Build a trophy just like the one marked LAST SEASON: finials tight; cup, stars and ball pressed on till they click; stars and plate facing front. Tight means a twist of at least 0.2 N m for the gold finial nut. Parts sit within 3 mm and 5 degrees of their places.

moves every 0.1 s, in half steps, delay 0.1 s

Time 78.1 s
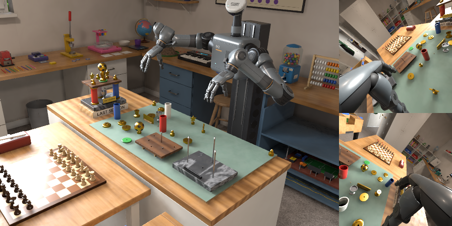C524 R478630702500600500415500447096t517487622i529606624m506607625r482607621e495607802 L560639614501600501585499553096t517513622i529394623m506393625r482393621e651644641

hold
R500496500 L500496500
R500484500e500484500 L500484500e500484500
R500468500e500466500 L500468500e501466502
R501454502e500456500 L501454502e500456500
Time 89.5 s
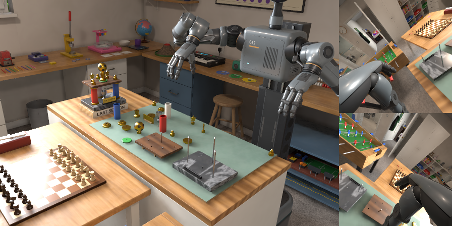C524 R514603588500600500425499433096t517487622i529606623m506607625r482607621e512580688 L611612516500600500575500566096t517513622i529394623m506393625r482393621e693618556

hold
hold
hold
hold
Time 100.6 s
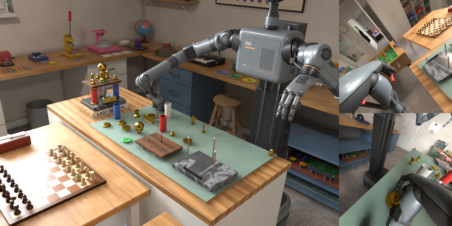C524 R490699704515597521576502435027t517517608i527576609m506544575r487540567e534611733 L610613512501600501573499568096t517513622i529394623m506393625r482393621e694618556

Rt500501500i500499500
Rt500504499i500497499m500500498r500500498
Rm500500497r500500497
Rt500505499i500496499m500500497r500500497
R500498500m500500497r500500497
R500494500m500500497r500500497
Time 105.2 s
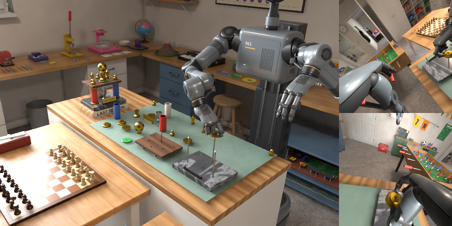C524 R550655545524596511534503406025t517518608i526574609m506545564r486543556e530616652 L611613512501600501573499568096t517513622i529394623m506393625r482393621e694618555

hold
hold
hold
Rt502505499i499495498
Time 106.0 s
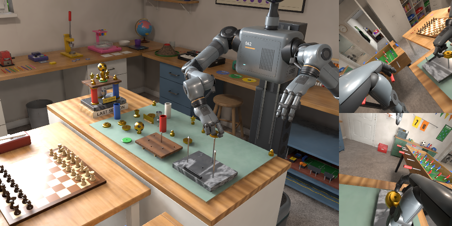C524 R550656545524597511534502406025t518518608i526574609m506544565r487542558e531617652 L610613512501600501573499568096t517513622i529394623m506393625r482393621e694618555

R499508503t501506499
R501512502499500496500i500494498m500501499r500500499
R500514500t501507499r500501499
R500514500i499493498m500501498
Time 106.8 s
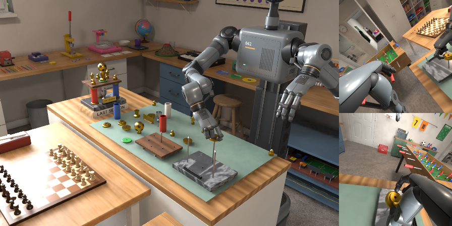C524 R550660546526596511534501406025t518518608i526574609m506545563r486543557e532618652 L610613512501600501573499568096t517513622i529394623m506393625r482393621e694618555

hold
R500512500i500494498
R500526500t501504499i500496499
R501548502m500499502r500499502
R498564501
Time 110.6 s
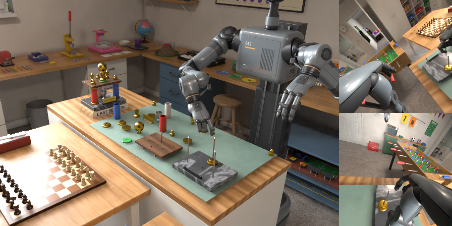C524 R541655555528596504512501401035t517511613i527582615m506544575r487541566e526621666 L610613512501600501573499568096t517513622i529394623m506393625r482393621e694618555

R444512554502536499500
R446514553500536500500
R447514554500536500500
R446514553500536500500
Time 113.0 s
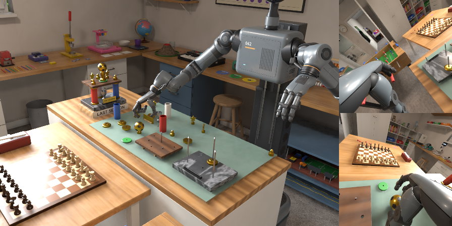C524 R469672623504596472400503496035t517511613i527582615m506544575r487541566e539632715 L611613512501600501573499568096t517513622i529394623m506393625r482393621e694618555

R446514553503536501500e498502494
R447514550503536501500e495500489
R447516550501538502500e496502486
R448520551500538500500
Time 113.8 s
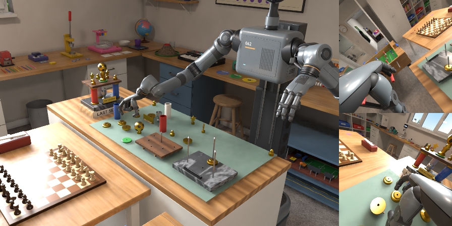C524 R445682646490596475413503550035t517511613i527582615m506544575r487541566e538634709 L610613512501600501573499568096t517513622i529394623m506393625r482393621e694618555

R463530534500526500500
R475524524501518502500
R487516513501510502500
R494506506
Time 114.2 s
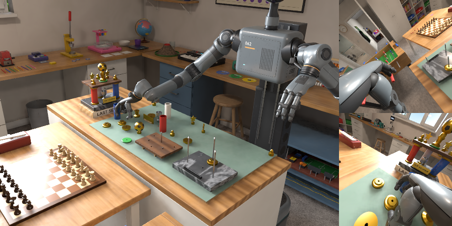C524 R437689653486596478423504564035t517511613i527582615m506544575r487541566e536634703 L610613512501600501573499568096t517513622i529394623m506393625r482393621e694618555

hold
hold
R500500500
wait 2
R498508501
R497516502500502500500
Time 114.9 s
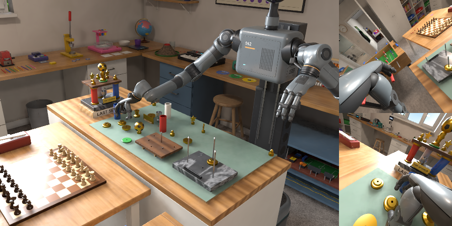C524 R437689653485596478424503564035t517511613i527582615m506544575r487541566e536634702 L610613512501600501573499568096t517513622i529394623m506393625r482393621e694618555

R495524503
R495530503
R497530502499500498500
R498524501e496496493
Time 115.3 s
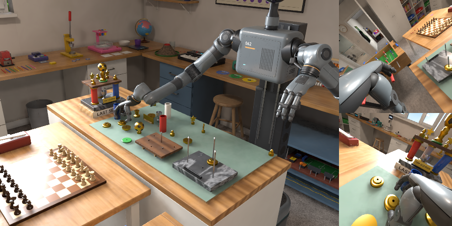C524 R436695654485596478424503565035t517511613i527582615m506544575r487541566e536635699 L610613512501600501573499568096t517513622i529394623m506393625r482393621e694618555

R498514501e496496498
R498506501t500502496i500497496
R502504499t500505495i500495495
R502504499i500495496
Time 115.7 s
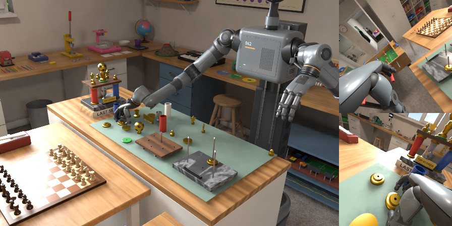C524 R435698654486596478424504565034t517511612i527581613m506544575r487541566e535634699 L610613512501600501573499568096t517513622i529394623m506393625r482393621e694618556

R500506500t500505498i500496498
Rt500504499i500496499
R500502500t500500499i500495500
Rt500502499i500498499
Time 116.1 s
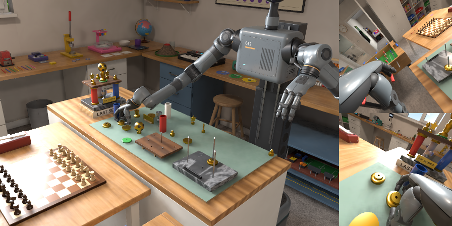C524 R435699654486596478424504565026t517517608i527576609m506544575r487541566e535634699 L610613512501600501573499568096t517513622i529394623m506393625r482393621e694618556

Rt501505499i500496498m500500498r500500498
Rt501507499i500495498m500500497r500500497
Rt500504500i500496499m500500497
R499498503t500503500i500497500m500500497r500500497
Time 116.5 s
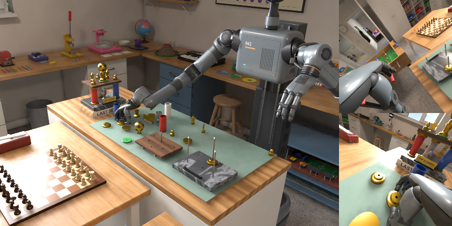C524 R436699654486596478424504565025t517517607i527575609m506544572r487541564e535634699 L611613512501600501573499568096t517513622i529394623m506393625r482393621e694618556

R499496503m500500497r500500497
R500488500m500500497
R502480496t501505499i500496499r500501498
R511468488500496500500t501506499i500495498m500500498
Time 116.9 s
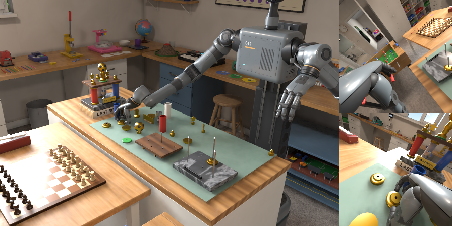C524 R436697654486596478424504565025t517518608i526574609m506544569r487541561e535634699 L610613512501600501573499568096t517513622i529394623m506393625r482393621e694618556

R521460477500492500500i500494498m500500498r500501498
R531452460500486500500t501507499i500493498m500500497r500501498
R541446446502482499500r500501498
R550446438502478499500m500501498r500501498e504500514
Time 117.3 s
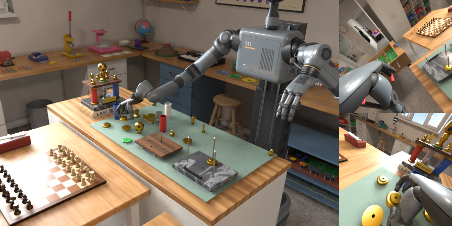C524 R441687647487596477419504559025t517518608i526574609m506544566r487542558e537635702 L610613512501600501573499568096t517513622i529394623m506393625r482393621e694618555

R554450433500476500500e503500512
R559458430500474500500e503502505
R561466426499474498500
R562472423499472498500
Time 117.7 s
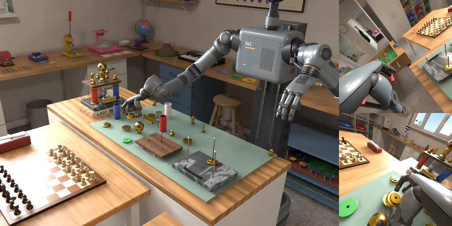C524 R455676630492596475409503541025t517518608i526574609m506545565r486543557e538636704 L610613512501600501573499568096t517513622i529394623m506393625r482393621e694618555

R561476421500472500500
R563478422500472500500
R563478422499472498500e496500479
R562478420499472498500e492498477
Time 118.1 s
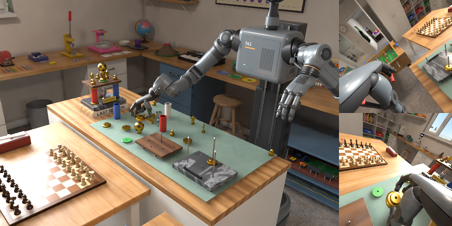C524 R467671615497596474403503523025t517518608i526574609m506545565r486543557e539637701 L610613512501600501573499568096t517513622i529394623m506393625r482393621e694618555

R563480422500472500500
R563480422500472500500
R563478422499472498500
R562478420499472498500
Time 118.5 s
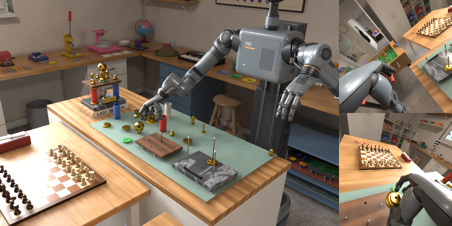C524 R482666597502596474400503502025t517518608i526574609m506545565r486543557e538637695 L610613512501600501573499568096t517513622i529394623m506393625r482393621e694618555

R562478423500474500500e491494458
R563478422500472500500e491492458
R563478422499472498500e495492453
R563480422499472498500e497492449
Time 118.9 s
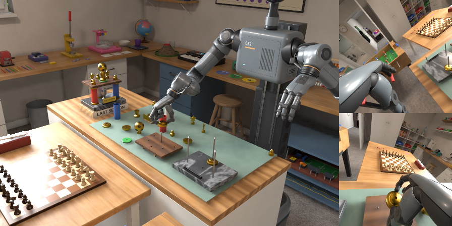C524 R496662580508597475402503481025t517518608i526574609m506545565r486543557e536636685 L610613512501600501573499568096t517513622i529394623m506393625r482393621e694618555

R563480422500472500500e499490448
R562478423500474500500e500488445
R563478422499474498500e501486444
R560484424499474498500e504484445
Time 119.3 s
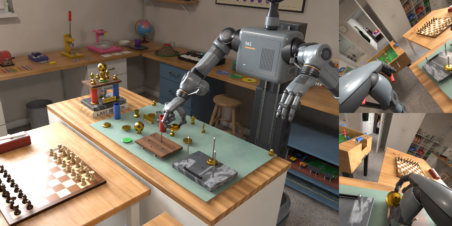C524 R510657562513597477408503461025t517518608i526574609m506545565r486543557e536634673 L610613512501600501573499568096t517513622i529394623m506393625r482393621e694618555

R556488429500474500500
R545494444498480501500
R532502462497486499500
R516504480
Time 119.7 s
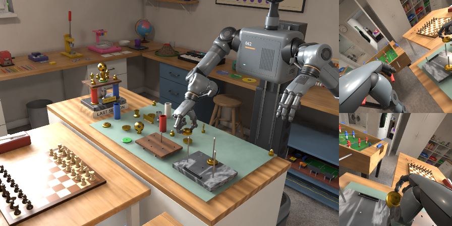C524 R522655547517597480417503445025t517518608i526574609m506545565r486543557e537630660 L611613511501600501573499568096t517513622i529394623m506393625r482393621e694618555

R507502493500498500500
R502502499500498500500
hold
hold
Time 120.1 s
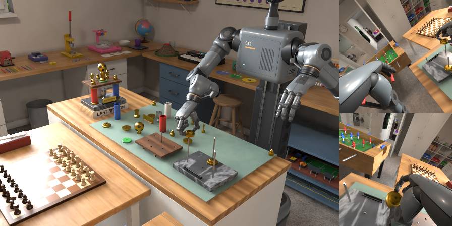C524 R523655546517596480418503443025t517518608i526574609m506545565r486543557e538630659 L610613512501600501573499568096t517513622i529394623m506393625r482393621e694618555

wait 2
R499504503
R499508503499500498500
R498512501
R498514501
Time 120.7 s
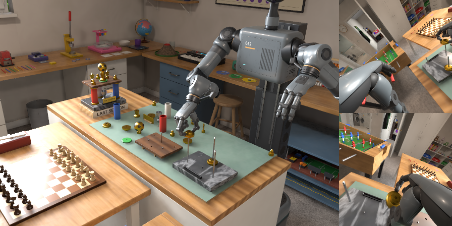C524 R523656547518596480418503443025t517518608i526574609m506545565r486543557e538630660 L610613512501600501573499568096t517513622i529394623m506393625r482393621e694618555

R501514502
R500510500
R500506500
R500504500
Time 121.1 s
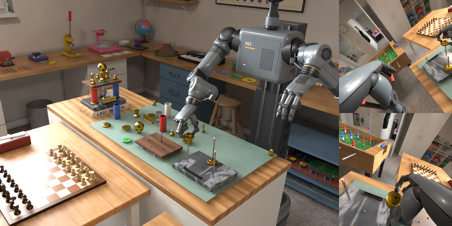C524 R523659547518596480418503443025t517518608i526574609m506545565r486543557e538631661 L610613512501600501573499568096t517513622i529394623m506393625r482393621e694618555

hold
hold
hold
R500512500
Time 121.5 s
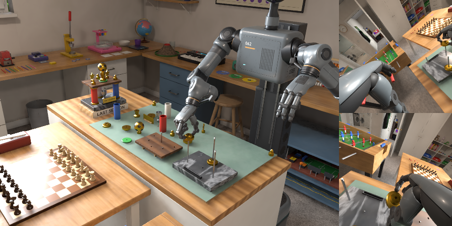C524 R523660547518596479418503443025t517518608i526574609m506545565r486543557e539631661 L610613512501600501573499568096t517513622i529394623m506393625r482393621e694618555

R500526500
R500546500
R500564500
R501574502e511512509
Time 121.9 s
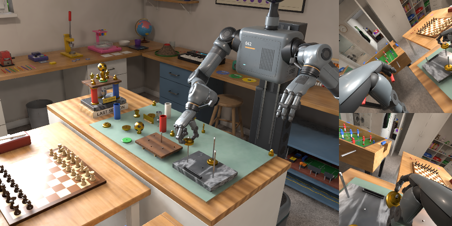C524 R523668547518596480418504443025t517518608i526574609m506545565r486543557e540633661 L611613512501600501573499568096t517513622i529394623m506393625r482393621e694618555

R501574502497502499500
R498572501
R500564500
R500550500
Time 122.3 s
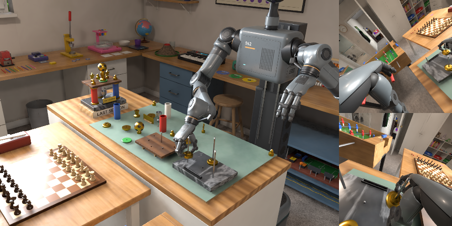C524 R523684546518596479417503444025t517518608i526574609m506545565r486543557e543636662 L610613512501600501573499568096t517513622i529394623m506393625r482393621e694618555

R500532500
R500516500
R501506502
R501502502
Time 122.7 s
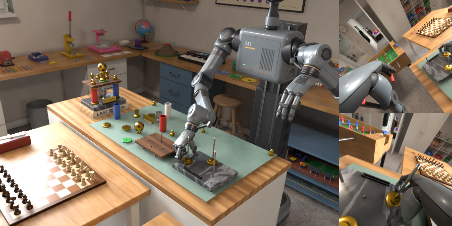C524 R523690546518596479417503444025t517518608i526574609m506545565r486543557e545637662 L610613512501600501573499568096t517513622i529394623m506393625r482393621e694618555

R500500500t501505499i500495499m500500499
R498498501t500502500i500498500
R498494501t500499500i500501500m500500501
R500492500t500498500i500502500m500500501
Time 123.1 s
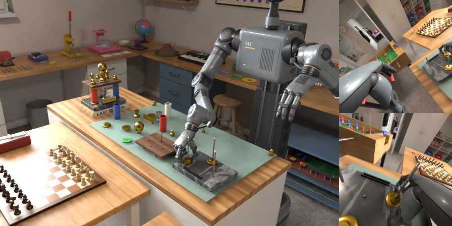C524 R523690547518596479417503444025t517518608i526574609m506545564r486543557e545637662 L610613512501600501573499568096t517513622i529394623m506393625r482393621e694618555

R500490500t500497500i500503500
R500492500t500494504i501506504m500499504r500499504
R500494500t500494505i500507506m500499507r500499505
Rm500499507r500499505
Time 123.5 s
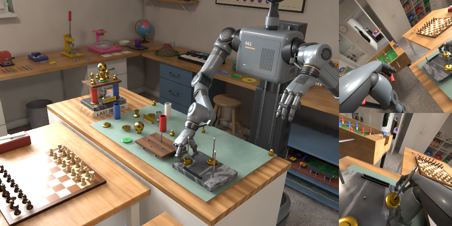C524 R523688546518596478417503444032t517513610i527579612m506544567r487542559e545637662 L611613512501600501573499568096t517513622i529394623m506393625r482393621e694618555

Rt500497503m500500505r500499505
Rm500500503r500499504
Rr500499504
R500498500m500500501
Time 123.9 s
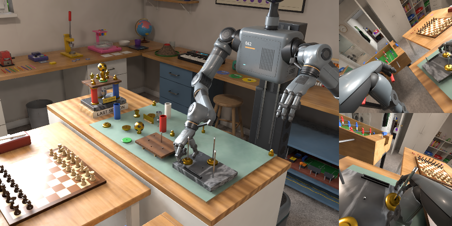C524 R523688546518596478417503444037t517509614i527583615m506543574r487541565e545637662 L610613512501600501573499568096t517513622i529394623m506393625r482393621e694618555

R500490500
R500478500m500500501
R500456500e484490501
R500434500
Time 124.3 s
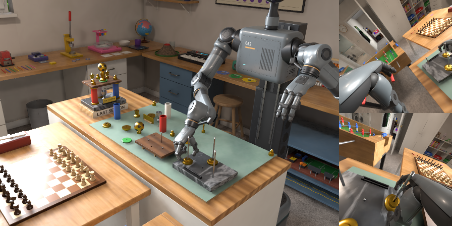C524 R523683546518596478417503444037t517509615i527583615m506543575r487540567e543636662 L610613512501600501573499568096t517513622i529394623m506393625r482393621e694618555

R500416500
R500406500
R502400499
R500402500
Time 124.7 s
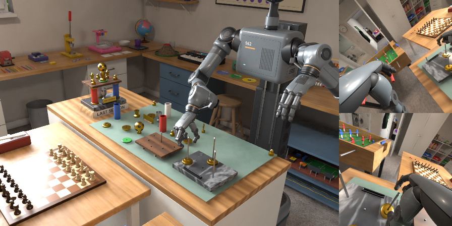C524 R523665546518596478417503444037t517509615i527583615m506543575r487540567e540633662 L610613512501600501573499568096t517513622i529394623m506393625r482393621e694618555

R500402500e476470482
R500402500
R500402500
R500408500
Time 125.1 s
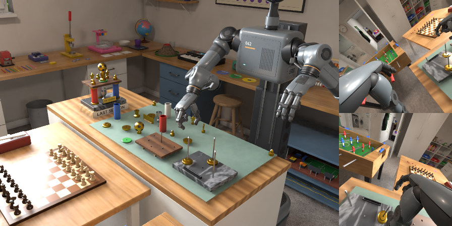C524 R523641547518596478417503444037t517509615i527583615m506543575r487540567e535626658 L610613512501600501573499568096t517513622i529394623m506393625r482393621e694618555

R500426500
R500446500
R500468500
R500486500
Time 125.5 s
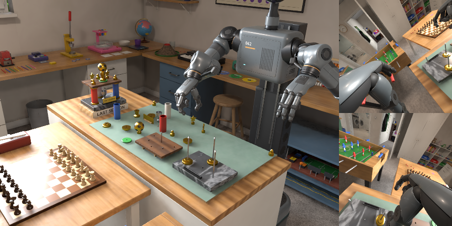C524 R523629547518596478417503444037t517509615i527583615m506543575r487540567e534622654 L611613512501600501573499568096t517513622i529394623m506393625r482393621e694618555

R500496500
hold
hold
hold
R500504500 L500504500
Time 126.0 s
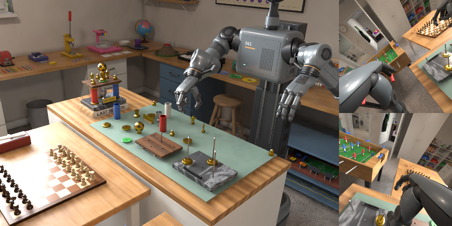C524 R523628547518596479417503444037t517509615i527583615m506543575r487540567e534622654 L610613512501600501573499568096t517513622i529394623m506393625r482393621e694618555

R500514500e496510501 L500514500e500514500
R500530500e496526501 L500528500e499530498
R500542500e500540500 L500542500e500540500
R500550500e501544502 L500550500e503544505
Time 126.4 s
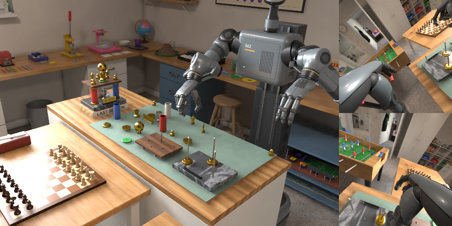C524 R523633547518596479417503444037t517509615i527583615m506543575r487540567e533625654 L611617512501600501573499568096t517513622i529394623m506393625r482393621e694622556

R500548500e501544502 L500550500e502544503
R500542500e500542500 L500542500e500542500
R500540500e500542500 L501540502e499542498
R500542500e500542500 L500540500e499542498
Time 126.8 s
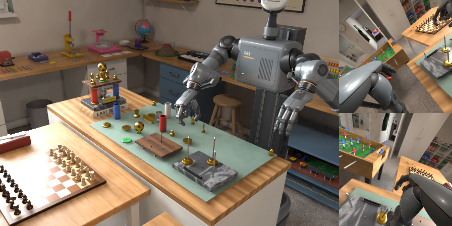C524 R523644547518596479417503444037t517509615i527583615m506543575r487540567e533637654 L611629512501600501573499568096t517513622i529394623m506393625r482393621e695634556

R500542500e500542500 L498542501e500542500
R501540502e500540500 L498540501e499540498
R501538502e500540500 L500536500e499540498
R498530501e499536496 L500528500e497536495
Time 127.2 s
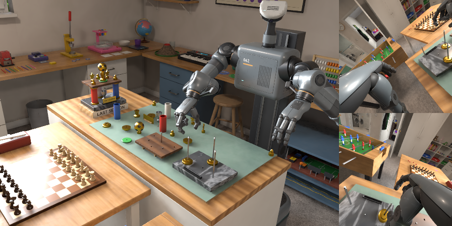C524 R523653547518596479417503444037t517509615i527583615m506543575r487540567e533644654 L610637512501600501573499568096t517513622i529394623m506393625r482393621e695641556

R500516500e499522496 L500516500e497524495
Re498506497
R500498500 L501500502
hold
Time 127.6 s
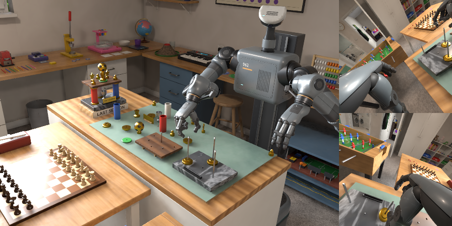C524 R523656547518596479417503444037t517509615i527583615m506543575r487540567e533649654 L610640512501600501573499568096t517513622i529394623m506393625r482393621e694646555

hold
R498502501t500501499i500499499
R493502507t500501498
R483504518500502500500
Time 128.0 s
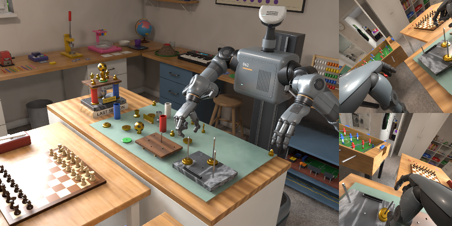C524 R523656547518596479417503444037t517510614i527582615m506543575r487540567e533649654 L610640512501600501573499568096t517513622i529394623m506393625r482393621e694646555

R466508535500508500500
R447514550500512500500
R434518560500514500500
R426520569503516501500
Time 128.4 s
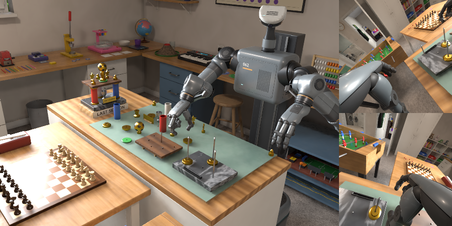C524 R512659557516596477413503451036t517510613i527582614m506543575r487540567e531652663 L610640512501600501573499568096t517513622i529394623m506393625r482393621e694646555

R423520572503516501500
R423520575500516500500
R422520574500516500500e489506560
R422520574500516500500
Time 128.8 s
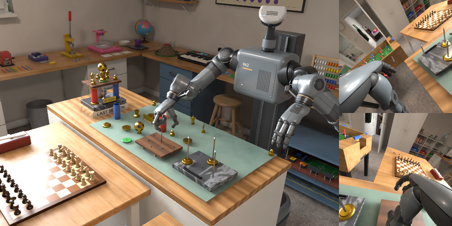C524 R496663571514596476408503461036t517510613i527582614m506543575r487540567e529655673 L610640512501600501573499568096t517513622i529394623m506393625r482393621e694646555

R422520574501516502500
R423520572501516502500
R423520572500516500500
R422520574500518500500
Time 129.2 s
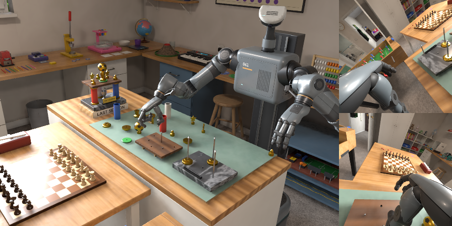C524 R479667588511596474404503472036t517510613i527582614m506543575r487540567e528655685 L610640512501600501573499568096t517513622i529394623m506393625r482393621e694646556

R422520574501518502500e494494542
R422520574501516502500
R423520572502516499500
R423520572500516500500
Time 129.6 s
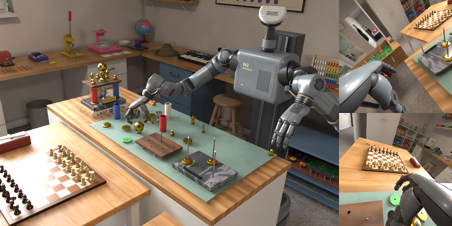C524 R461672604507596474401503485036t517510613i527582614m506543575r487540567e527655694 L610640512501600501573499568096t517513622i529394623m506393625r482393621e694646555

R422520574501516502500
R423520572501518502500
R423524572500518500500
R425528571500516500500e492486513
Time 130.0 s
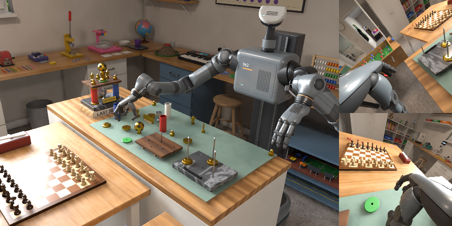C524 R444677620504596473400504498036t517510613i527582614m506543575r487540567e527653699 L610640512501600501573499568096t517513622i529394623m506393625r482393621e694646555

R425528571501516502500e489484509
R425528571501516502500e489484502
R427530568501516502500
R433528561499516503500
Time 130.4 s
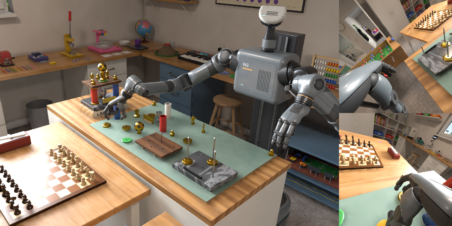C524 R427683636501596474401504509036t517510613i527582614m506543575r487540567e524650700 L610640512501600501573499568096t517513622i529394623m506393625r482393621e694646555

R448526549499512503500
R464520533501508502500
R481514518
R492506506
